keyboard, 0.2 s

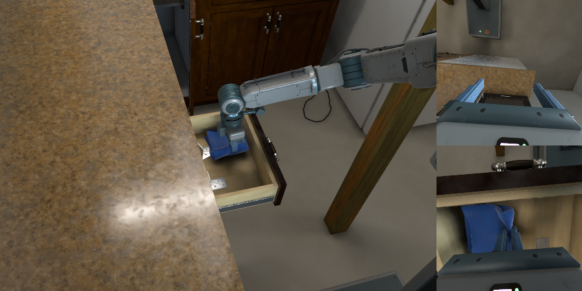R 115 1092 868, 12 99 -4, 26 -7 -96, 8. L 302 619 -71, 0 100 0, 27 0 -96, 110. Camera 1143, 5 78 62, 100 -6 0

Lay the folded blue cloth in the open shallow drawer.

R> d6 f8 s22 i5 j2 x4
